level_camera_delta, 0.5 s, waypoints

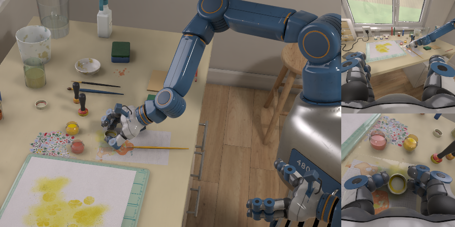R -133 1117 1286, -82 57 3, -10 -20 98, 31, tips 0 -27 108, 15 25 109, -15 28 110. L 259 903 873, -85 11 52, 51 -12 85, 115, tips 0 71 116, 15 -69 118, -15 -69 118. Camera 1142, 3 63 78, 100 -5 0

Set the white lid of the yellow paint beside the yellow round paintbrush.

R507433494500500500497t500502500i500500500m500497499 L442508536497511486462t500478500i500522500m500522500
